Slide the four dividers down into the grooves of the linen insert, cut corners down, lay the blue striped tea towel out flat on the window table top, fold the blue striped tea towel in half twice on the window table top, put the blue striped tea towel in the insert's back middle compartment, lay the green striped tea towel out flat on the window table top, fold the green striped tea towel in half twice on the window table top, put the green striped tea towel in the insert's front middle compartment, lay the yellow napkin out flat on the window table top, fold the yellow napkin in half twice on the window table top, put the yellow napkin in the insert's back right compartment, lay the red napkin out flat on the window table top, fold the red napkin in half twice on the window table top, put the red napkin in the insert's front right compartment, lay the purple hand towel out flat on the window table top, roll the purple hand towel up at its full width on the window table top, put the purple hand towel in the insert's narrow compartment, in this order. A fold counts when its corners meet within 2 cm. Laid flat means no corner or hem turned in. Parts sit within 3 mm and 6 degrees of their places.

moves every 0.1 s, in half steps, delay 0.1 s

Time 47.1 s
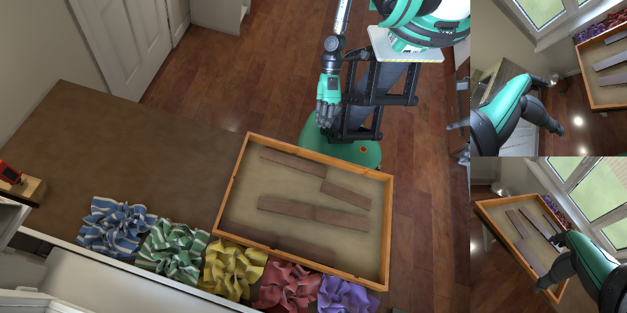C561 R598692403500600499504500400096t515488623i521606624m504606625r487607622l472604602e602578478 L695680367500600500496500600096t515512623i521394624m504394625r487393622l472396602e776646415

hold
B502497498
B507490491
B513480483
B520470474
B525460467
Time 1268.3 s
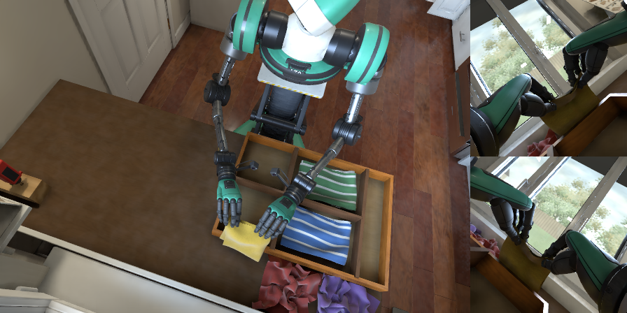C561 R522725315504554416510416446000t515537625i522551626m506552627r487547621l472549609e505730450 L542724309447554435541584537000t517464626i523449626m505449626r488452621l473451609e635730408

R509516527502500499500 L508516529
R509518526502500499500 L509518527504500499500
R507520525504500499500 L507520525
R507520525504500499500 L507522525505500497500
R507520525505500497500 L509522526507500498500
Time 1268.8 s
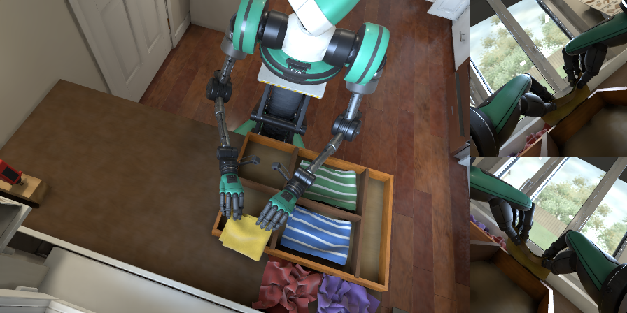C561 R524730322504557418509418444000t515537625i522551626m506552627r487547621l472549609e507733457 L544729316447556436541582539000t517464626i523449626m505449626r488452621l473451609e637734415

R509520526507500498500 L509518526509500498500
R509516526511500497500 L509518526511500497500
R507516525516500496500 L507516525514500496500
R507514525516500494500 L508516523514500494500
R506514523514500494500 L507514521514500494500
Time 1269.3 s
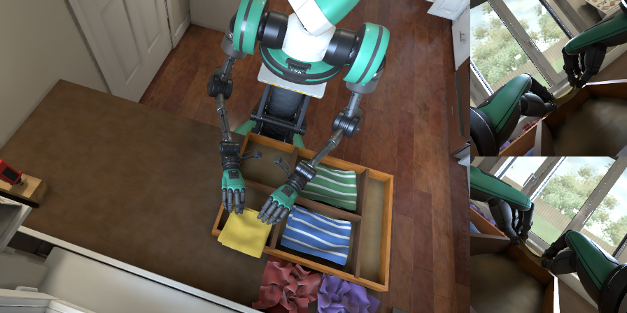C561 R527735329506565424507424435000t515537625i522551626m506552627r487547621l472549609e508734464 L546735323449565443544576547000t517464626i523449626m505449626r488452622l473451609e640736421

R505510518514500496500 L507512519514500496500
R504506514511500499500 L504508514511500497500
R504506509507500498500 L502506509507500498500
L501502504
hold
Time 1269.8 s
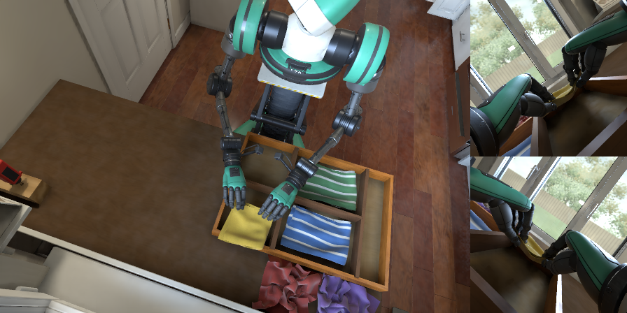C561 R528738332508570430504429430000t515537625i522551626m506552627r487547621l472549609e508735466 L547737327451570448546571553000t517464626i523449626m505449626r488452622l473451609e641736423

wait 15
R501500502
R501502502502500501500 L499500502502500499500
R501504504504500499500 L501502502504500499500
R501506504507500498500e486496498 L501504504507500498500
R502506507507500498500e485496500 L503506505507500496500
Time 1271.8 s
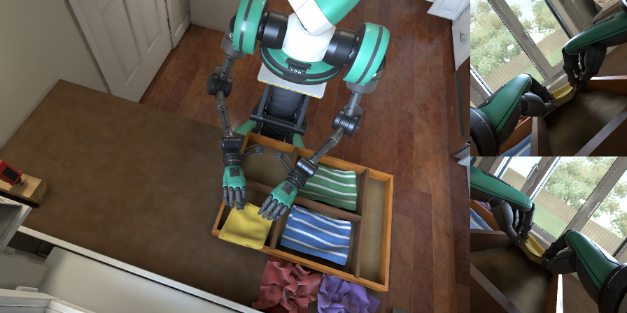C561 R528738333508571431504430429000t515537625i522551626m506552627r487547621l472549609e508735466 L547737327451571449546570554000t517464626i523449626m505449626r488452622l473451609e641736423

R502506507507498498500e492498500 L503506505507500496500
R504508507509498498500e498498501 L503508505507500498500
R505508505509500498500e498498499 L503508505509500498500
R505506505509500498500e496498499 L503508505509500496500
R502508507509500496500 L503508505509500496500
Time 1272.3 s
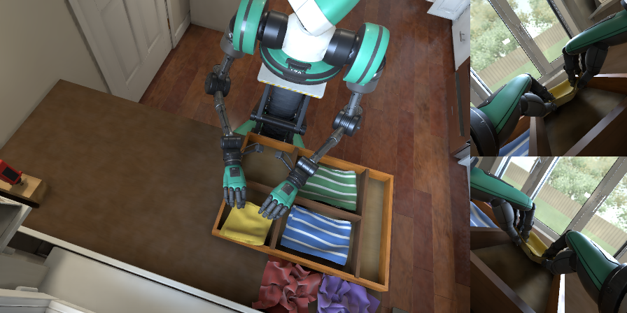C561 R529741335510576436503436423000t515537625i522551626m506552627r487547621l472549609e505734466 L548740328454576455548564560000t517464626i523449626m505449626r488452622l473451609e641736423

R502508507509500496500 L502508507509500496500
R502508507509500496500 L502506507507500498500
R502506507507500498500 L504506507507500498500
R502508507509500498500 L504508507509500496500t500480493
R502510507509500498500 L503508505509500496500
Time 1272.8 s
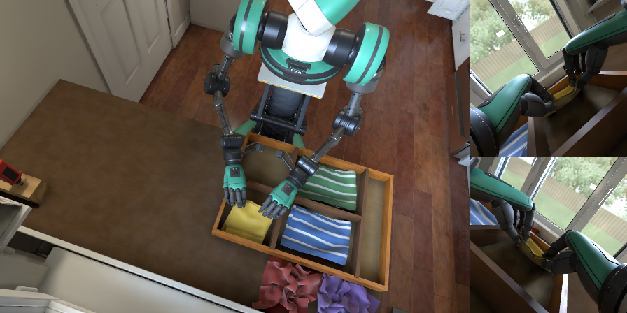C561 R530743337512580442502441419000t515537625i522551626m506552627r487547621l472549609e505734466 L549742330455580460550559564000t517464626i523449626m505449626r488452622l473451609e641736423

R502508507509500496500 L503506505509500496500
R502508507509500496500 L502506507509500496500
R502506507509500496500 L502506507509500496500
R502506507509500496500 L502508507509500496500
R502506507509500496500 L502508507509500496500
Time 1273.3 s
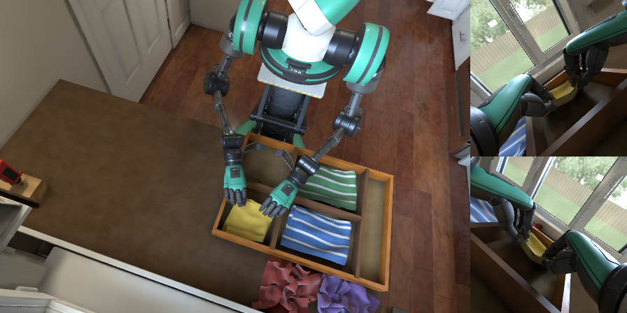C561 R530745339515585449500448415000t515537625i522551626m506553627r487547621l472549609e504733465 L549744332458585467552552568000t517464626i523449626m505449626r488452622l473451609e641736422

R502508507509500498500 L502506507509500498500
R502508507509500498500 L502506507509500498500
R502508507509500498500 L502508507509500498500
R502506507507500498500 L502506507507500498500
R502508507507500498500 L502508507507500498500
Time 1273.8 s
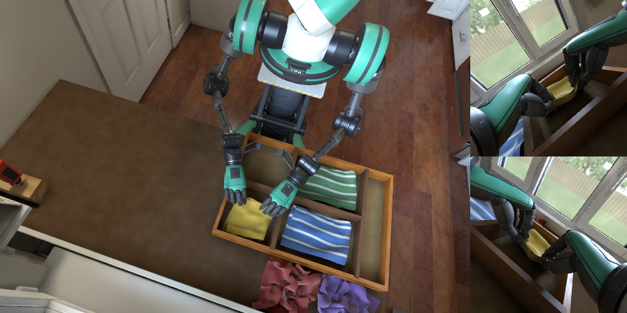C561 R531748341517588455499455411000t515537625i522551626m506553627r487547621l472549609e504733465 L550747334460588474552545572000t517464626i523449626m505449626r488452622l473451609e641736422

R502508509 L502508509505500497500
R502506507504500499500 L500508506
R501504504 L501504504502500499500
R501502502 L501502502
hold
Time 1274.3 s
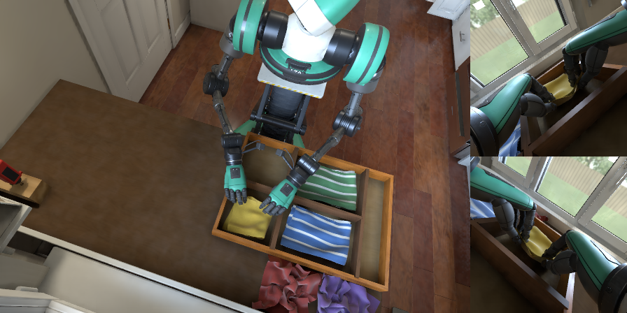C561 R531749342518590459498459409000t515537625i522551626m506552627r487547621l472549609e504733465 L550749336461590478553541574000t517464626i523449626m505449626r488452622l473451609e641736422

hold
Lr500501500
Rt503527488i498485493m499492495r500503501l499503500 Lt499484494i498508497m500502498r499498501l499497500
Rt501510495i499500498m498503498r500508500l498512501 Lt499497497i499494501m499493499r500493500l498491501
Rt500493499i499513501m498513499r499517501l499518501 Lt498508498i499486500m499487499r499482500l498482501
Rt500487500i499515501m499510499r500519501l501518500 Lt499510498i499484500m500489499r500486500l500483500
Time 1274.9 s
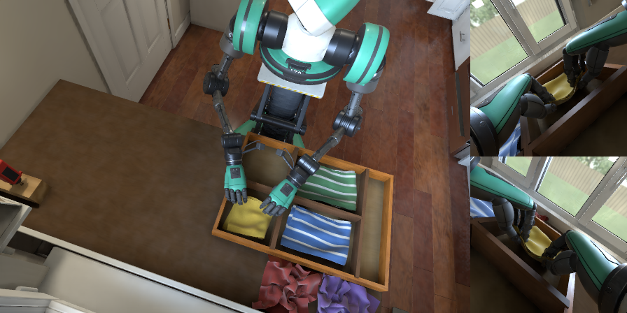C561 R532750342518590459498459409004t515538624i521556626m505558625r487556622l471560610e504733465 L551749336462590478553541574006t516464624i522444627m504442625r487444622l471441610e641736422

Rt500485500i499515499m499512499r501512500l502510499 Lt499511500i499486499m500489500r501492499
Rt500493500i500507499m500506500r501505499l501505499 Li500493499r501494500l501495499
Ri500502499 Lt500502500
hold
hold
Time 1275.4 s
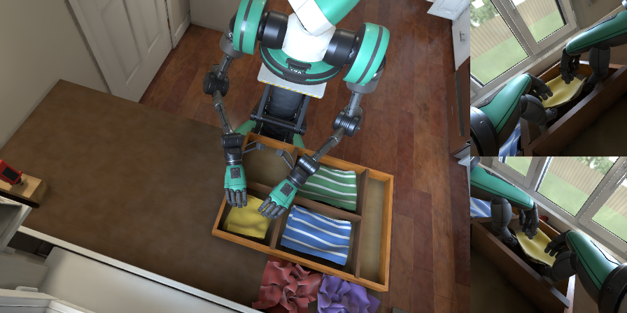C561 R532750342518590459498459409029t515525624i521569625m504569625r487568622l472571609e504733465 L551749336462590478553541574028t515475624i521432625m504431625r488432622l472430609e641736422

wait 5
R500500500502500499500 L500500500502500499500
R499498502505500497500 L501498502504500499500
R499498502509500496500 L501498502509500498500
R501496502511500497500 L501498502511500497500
R501496502514500496500 L499496502514500496500
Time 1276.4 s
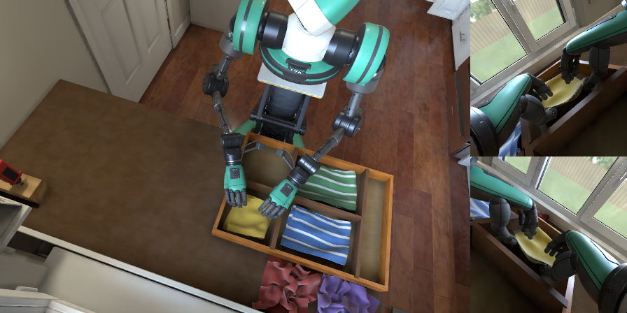C561 R531750343519591463498463407029t515525624i521569625m504569625r487568622l472571609e503733464 L551749336462591482554537576028t515475624i521431625m504431625r488431622l472430609e640736421

R501496502516500494500 L499498504516500494500
R501496502519500493500 L499496504516500494500e496492476
R501494502518500495500 L501494504518500495500e502490471
R501486502516500494500 L503486505516500494500e502490471
R505478505514500494500 L504480509516500496500
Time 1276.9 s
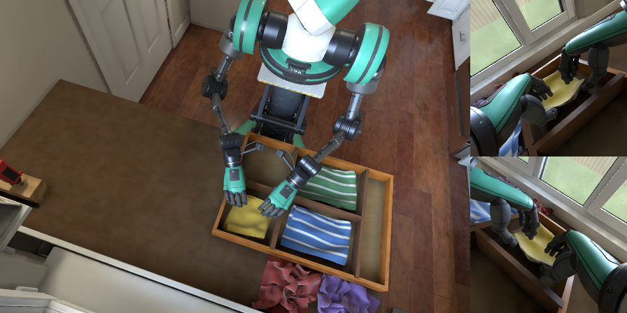C561 R532749344524594477496477403029t515525624i521569625m504569625r487568622l472571609e502731459 L551748337467594495555523580028t515475624i521431625m504431625r488431622l472430609e639734416

R504474507512500495500 L504474509512500495500
R502472509509500498500 L504474509509500496500
R498472508 L505472504
R494472507 L506472500500502500500
R491474504498500501500 L509472496498502501500
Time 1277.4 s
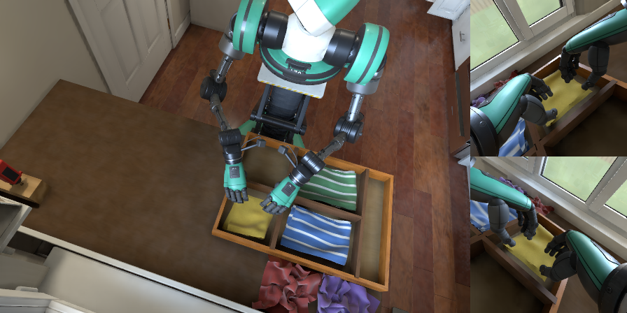C561 R532742346526595484495485401029t515525624i521569625m504569625r487568622l472571609e501730455 L552742339469595503555515582028t515475624i521431625m504431625r488431622l472430609e638732412

R491474502496500501500 L509474496495500503500
R491474502493500502500 L509474498
R489474503 L507474498496500501500
R489476503496500501500 L507474496494500500500
R489474501496500501500 L509474496493500502500
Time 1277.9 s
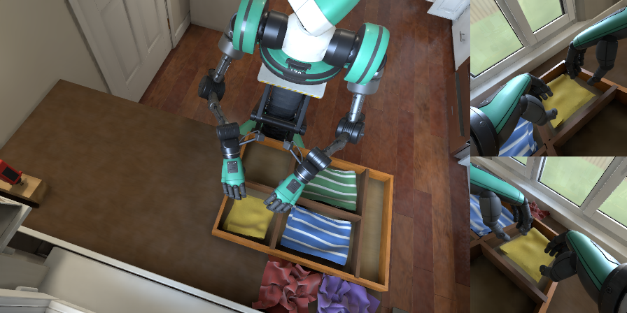C561 R529735347525595480496481402029t515525624i521569625m504569625r487568622l472571609e499729455 L554734338468595498555520581028t515475624i521431625m504431625r488431622l472430609e639731410

R491474502495500503500 L509474496495500503500
R491474502493500502500 L509474496495500503500
R491478502 L509476498496500501500
R493482502496500501500 L506480500496500501500
R495484503 L504484499
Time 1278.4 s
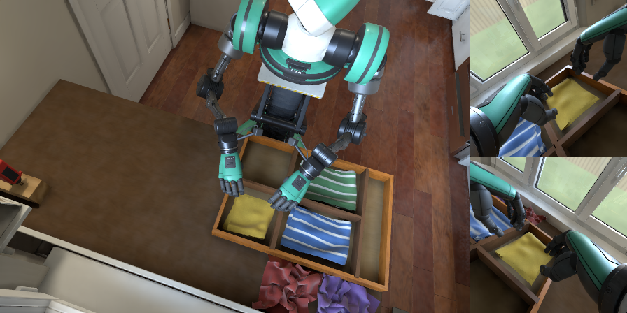C561 R527729347524594476496477403029t515525624i521569625m504569625r487568622l472571609e498728455 L557729338467594495555524580028t515475624i521431625m504431625r488431622l472430609e641731409

R498488501 L502488499
L502494499
hold
hold
hold
B503495500
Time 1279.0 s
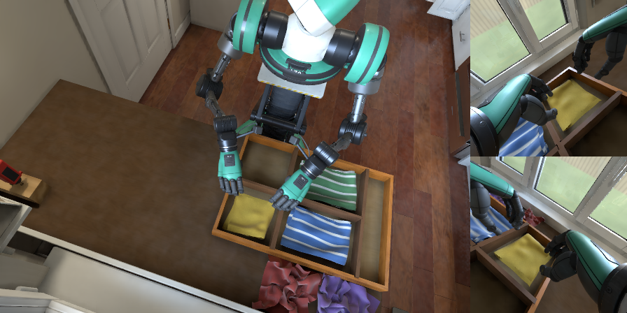C561 R527728347524594475496476403029t515525624i521569625m504569625r487568622l472571609e497728455 L557727337466594494555525580028t515475624i521431625m504431625r488431622l472430609e641731409

B510484501
R494500500 B519470501
R488504499 B526460501
B529456501
L496500499 B527458501
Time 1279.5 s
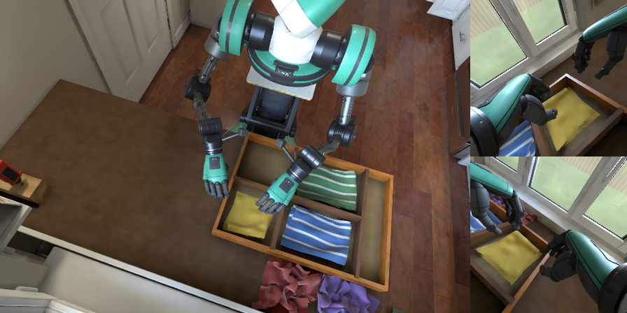C561 R512727343524594475496475403029t515525624i521569625m504569625r487568622l472571609e485728452 L542727333466594494555525580028t515475624i521431625m504431625r488431622l472430609e629731406

B521466501
B513479501
hold
hold
R506496500499500502500
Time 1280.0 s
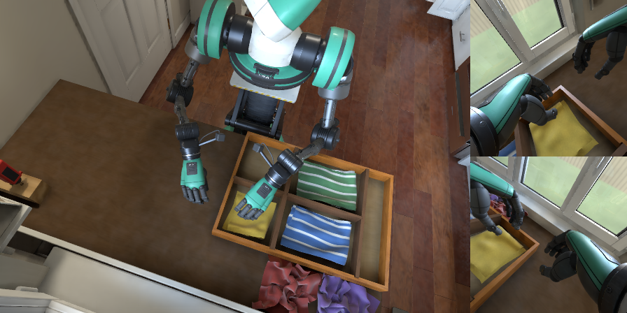C561 R498728339524594475496476403029t515525624i521569625m504569625r487568622l472571609e468728447 L529727330467594494555525580028t515475624i521431625m504431625r488431622l472430609e613731401

hold
hold
hold
hold
hold
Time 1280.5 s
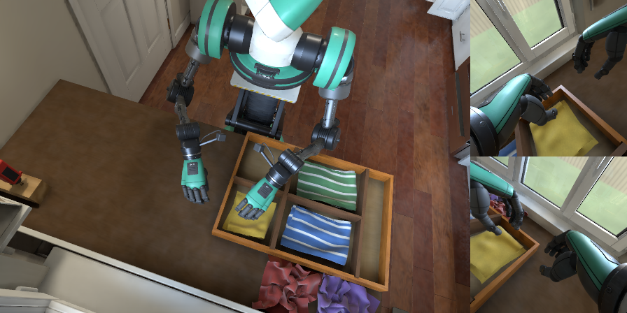C561 R498727339523594475496475403029t515525624i521569625m504569625r487568622l472571609e468728447 L529727330466594494555525580028t515475624i521431625m504431625r488431622l472430609e613731401

R501500502
hold
R498500499t500502500i500498500m500498500r500498500l500498500 Lt500499500i500502500m500502500r500503500l500503500
R494498500t500505500i500495500m500495500r500495500l500495500 L507500491501500498500t500496500i500505500m500504500r500506500l500505500
R488500505501502502500l500495500 L512502480499502496500m500504500l500505500
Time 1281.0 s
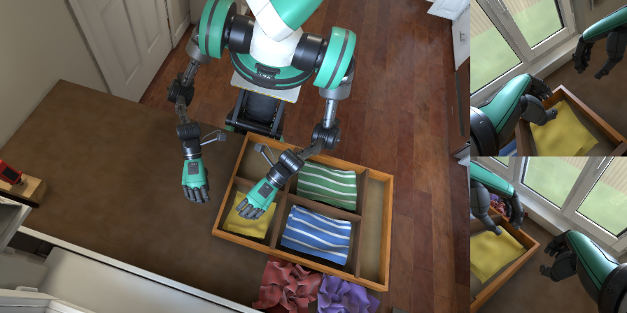C561 R498727339523594475496475403026t515526624i521567625m504568625r487567622l472570609e468728447 L529727330466594494555525580027t515474624i521433625m504432625r488433622l472431609e613731401

R479502509503502503500t500504500i500495500m500495500r500495500l500495500 L518500468500502494500t500497500i500505500m500504500r500506500l500505500
R471502508503502503500t499504500i500495500m500495500r500495500l500495500 L523500457500502494500t500497500i500505500m500504500r500506500l500505500
R464504511505504504500i500495500m500495500r500495500l500495500 L529500448498504491500t500497500i500505500m500505500r500506500l500505500
R459504513505504505500t500504500i500495500m500495500r500495500l500495500 L533502441499504489500t500497500i500505500m500505500r500506500l500505500
R456502515505504505500t500504500i500495500m500495500r500495500l500495500 L536500438499504489500t500497500i500505500m500505500r500506500l500505500
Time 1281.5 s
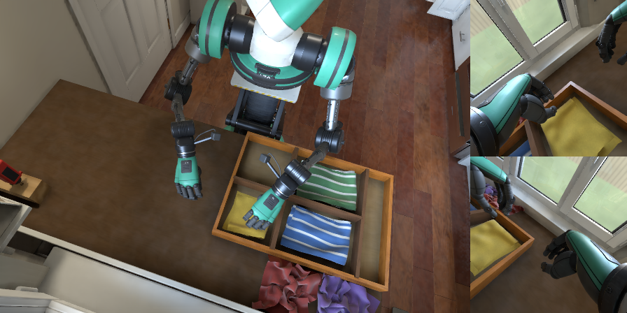C561 R491728342520595478495478403012t515533624i521559625m504559625r487559622l472562609e466727449 L535727319473596494558522578014t515469624i521441625m504440625r488443622l472440609e614727396

R456502517507504506500t500504500i500495500m500495500r500495500l500495500 L534500437499504489500t500497500i500505500m500505500r500505499l500505500
R456502517507504506500t500504500i500495500m500495500r500495500l500495500 L533500435497504489500t500496500i500506500m500505500l500505500
R454502514505504505500t500504500i500495500m500495500r500496500l500495500 L531502434497504489500t500496500i500505500m500505500
R454502514505504505500t500505500l500497500 L531508434499502487500t500496500m500505500r500501500
R454504514507506506500t500505500 L531514436501502488500t499496500m500503500
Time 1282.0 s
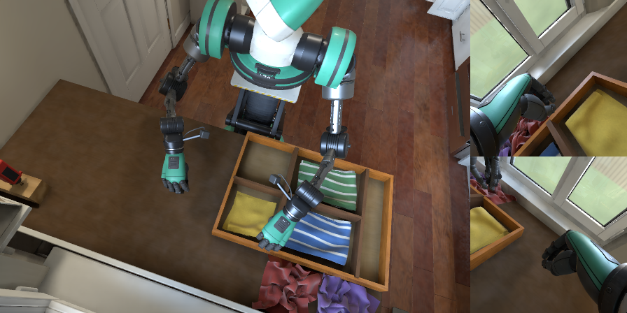C561 R480729346515597481492482402000t515539624i521552626m504551626r487552622l472554609e461725452 L544728302482598494563516576001t516464624i521448626m504447625r488449621l472447609e614719386

R456504515507506506500t500503499i500497499m500499499 L528522437502502486500t499496500
R456504515505504505500t501511496i499493497m500497498 L525532441502500486500t500496500
R456504515505504505500t502519492i498488495m500495497 L520538443504500487500t500498500
R454504514505504505500t504527487i498485493m500493497 L517542447504500487500t501493498i499505498m500502499
R457502513507504506500 L514550456503500488500t502484494i499510496m501504498
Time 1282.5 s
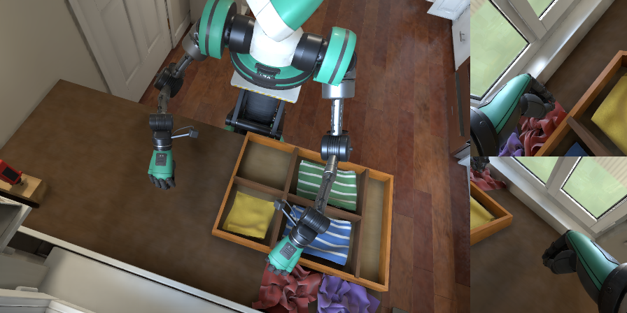C561 R467730350508599486488487402000t514544623i521551626m504549624r487551622l472553609e456722456 L552737285495600498565504576000t515460624i521449626m504450625r488449621l472447609e609709375

R457502513507504506500t504524488i499484493m501494497 L511558468503498490500t503475488i498514493m501507496
R463502512505504504500 L507558483t504475488i498515493
R470502512503504503500 L502550494t504476488
R477500508503502503500 L499540502
R484500506 L499528504t504478489
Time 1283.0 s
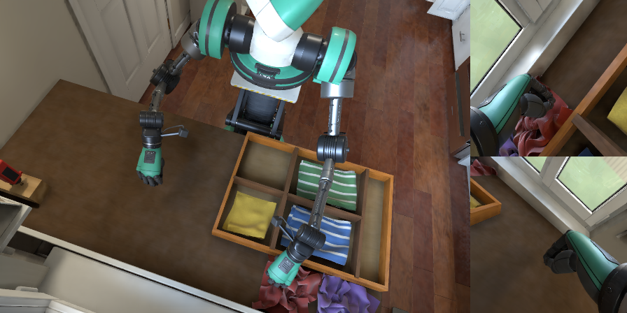C561 R458731353505599489486490401000t513545623i517553626m505549625r487551622l472553609e453720458 L553749281500600500565500576000t514455623i522449626m504451624r488449621l472447609e605707374

L499516502
Li497517493m500507497r500504500l500504500
R500500500499502502500
hold
R500500500500500500500 Li499517492
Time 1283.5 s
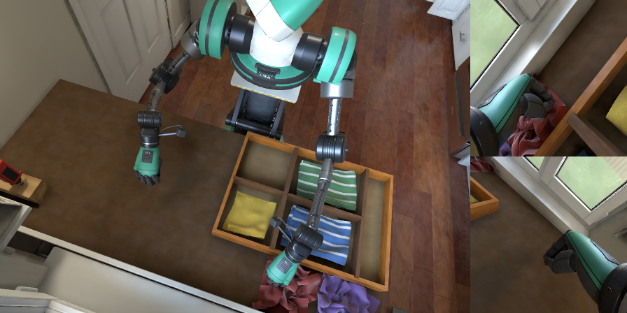C561 R456731353504599490485491402000t513545623i517553626m505549625r487551622l472553609e452720459 L553752281499600500565501576000t513455623i520450625m503451625r488453621l472450609e605708375

hold
Lm501507496
hold
L501504502
L501508502m502507497
L502510501
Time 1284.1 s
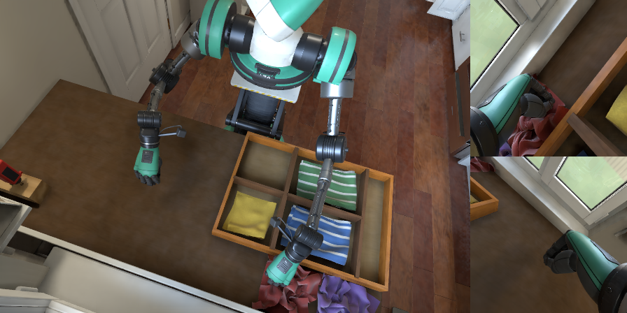C561 R456731353504599490485491401000t513545623i517553626m505549625r487551622l472553609e452720459 L553753281500600500565501576000t513455622i520450625m503452624r488453621l472451609e605708375

L500508500500502500500
Lm501507496
hold
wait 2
L502500501
L502502501
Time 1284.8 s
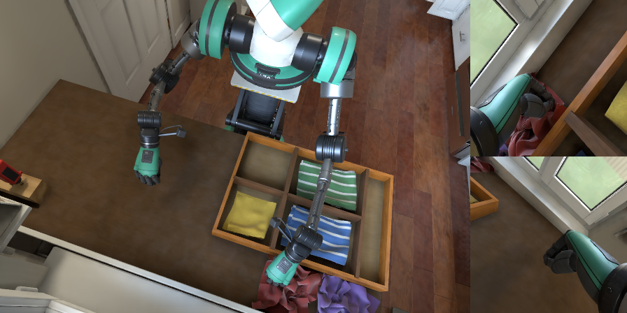C561 R456731353504599490486491401000t513545623i517553626m505549625r487551622l472553609e452720459 L553754281500600500566501576000t513455623i520450626m504452625r488453621l472451609e605708375

hold
L499504502
hold
L500506500
L500506500
L495506503501500498500
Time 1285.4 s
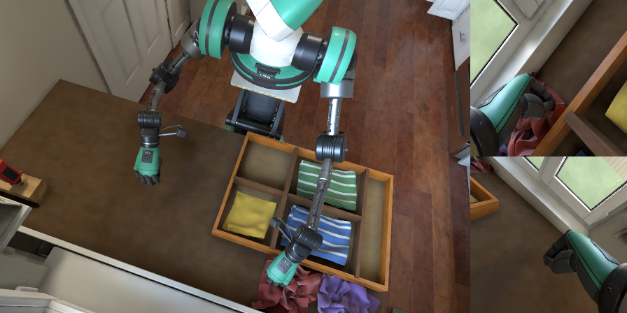C561 R456731353504599490486491401000t513545623i517553626m505549625r487551622l472553609e452720459 L553755281499600499565501576000t513455623i520450625m504452625r488453621l472451609e605708375

L490504506
L481504507
L476506510500500500500
L470506512
L465504513
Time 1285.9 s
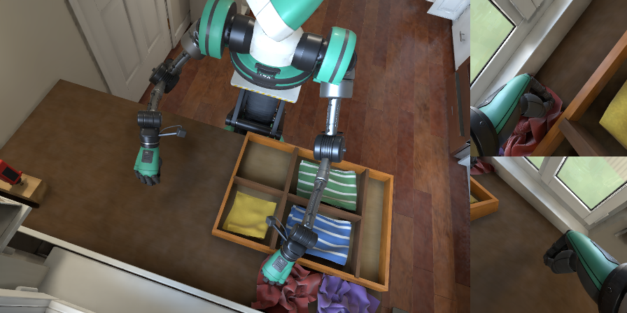C561 R456731353504599490486491401000t513545623i517553626m505549625r487551622l472553609e452720459 L550755282500600499565501576000t513455623i520450625m504452625r488453621l472451609e603709375

L463504512500500500500
L465506513
L465506515
L465506515500500500500
L465506515
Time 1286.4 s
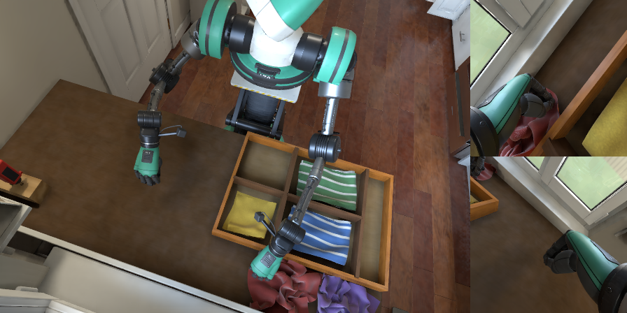C561 R456731353504599490486491401000t513545623i517553626m505549625r487551622l472553609e452720459 L540755286499600499565501576000t513455623i520450625m504452625r488453621l472451609e599710376

R500500500 L463506514
L463506514
L465506513500500500500
L465506513
L463504514
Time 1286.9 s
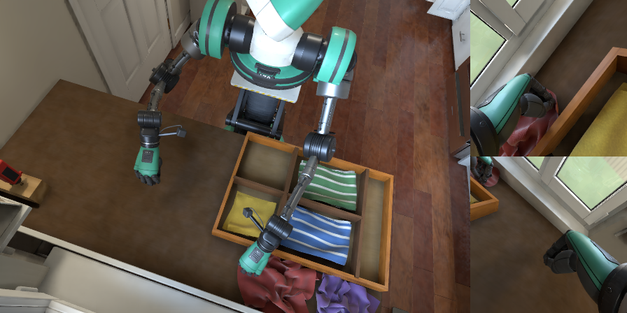C561 R456731353504599490486491401000t513545623i517553626m505549625r487551622l472553609e452720459 L532755289499600498565502576000t513455623i520450625m504452625r488453621l472451609e595710377

L463504514500500500500
L463504514
L465504515
L465504515
L465504513
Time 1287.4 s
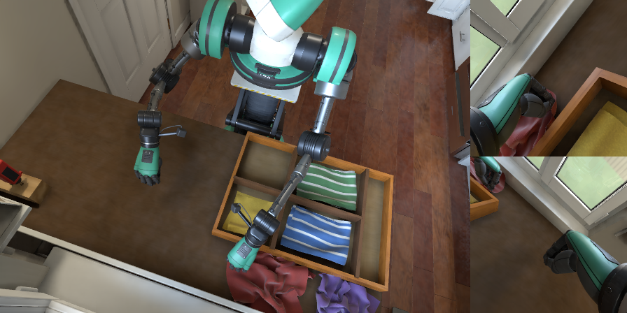C561 R456731353504599490486491401000t513545623i517553626m505549625r487551622l472553609e452720459 L522755292499600498565502576000t513455623i520450625m504452625r488453621l472451609e590709378

L465504513
L465504515498500499500
L467504514
L476504510
hold
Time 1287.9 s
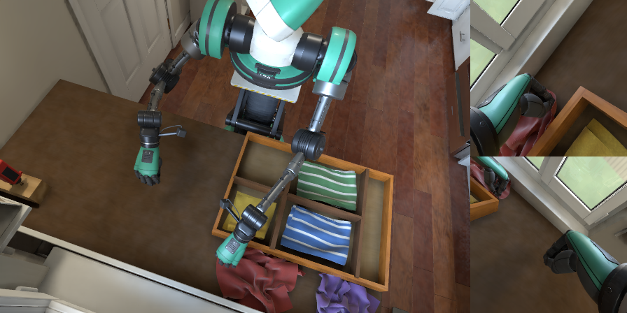C561 R456731353504599490486491401000t513545623i517553626m505549625r487551622l472553609e452720459 L514755295499600497565503576000t513455623i520450625m504452625r488453621l472451609e585708379

L498504501
hold
L498504501
L488504507
L474504511
L465504513
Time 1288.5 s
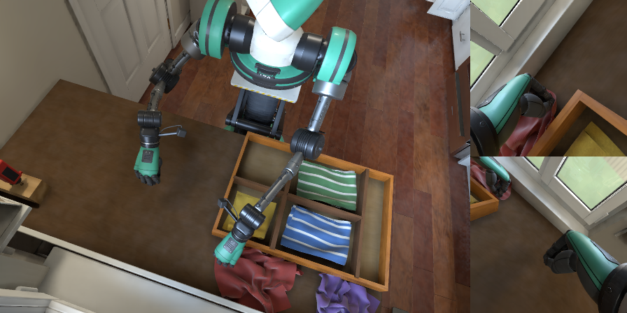C561 R456731353504599490486491401000t513545623i517553626m505549625r487551622l472553609e452720459 L512755296499600497565503576000t513455623i520450625m504452625r488453621l472451609e584708379

L465504513499500502500
L465504515
L465504515
L465504515
L465504515
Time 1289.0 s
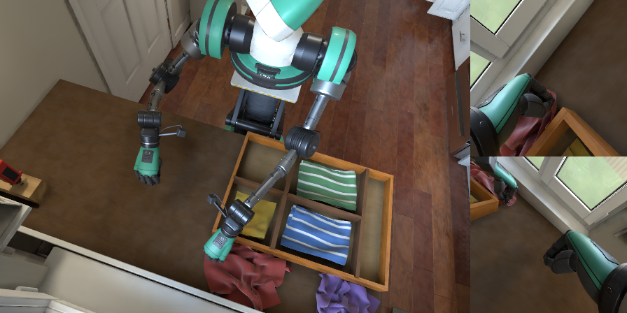C561 R456731353504599490486491401000t513545623i517553626m505549625r487551622l472553609e452720459 L504755299498600497565504576000t513455623i520450625m504452625r488453621l472451609e578706380

L465504515
L466504517
L467504520500502500500
L469504520
L469504522500502500500
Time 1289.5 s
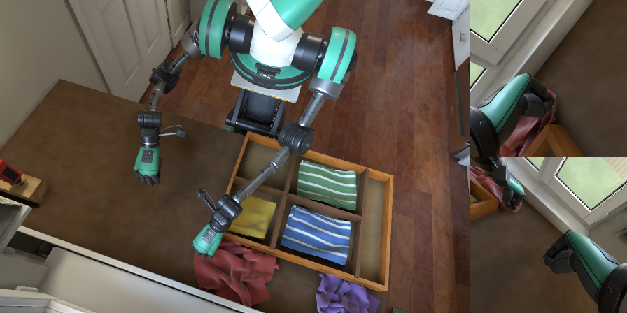C561 R456731353504599490486491401000t513545623i517553626m505549625r487551622l472553609e452720459 L495755303498600497565504576000t513455623i520450625m504452625r488453621l472451609e573703381

L468504524500502500500
L470504525501504498500
L473504528
L475504528
L477504531502502501500
